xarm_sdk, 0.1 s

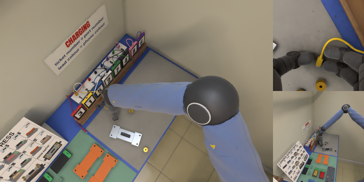R 506 -905 830, 6 3 -100, 11 -99 -3, 18, tips 0 -21 159, 15 20 160, -15 20 160. Base. Camera 427 -610 1880, -8 -35 -94, -98 19 1
arm.set_servo_cartesian([505.6, -905.0, 829.8, -178.5, -3.6, 6.4])
arm.set_gripper_position(101)
arm.move_thumb(0.0, -21.1, 158.8)
arm.move_index(15.2, 19.6, 159.9)
arm.move_middle(-15.2, 19.5, 159.8)
base.move(0.0, 0.0, 0.0)

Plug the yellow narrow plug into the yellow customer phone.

arm.set_servo_cartesian([506.2, -906.5, 830.2, -179.3, -6.4, 5.7])
arm.set_gripper_position(102)
arm.move_thumb(0.0, -21.0, 158.8)
arm.move_index(15.2, 19.4, 160.0)
arm.move_middle(-15.2, 19.4, 159.9)
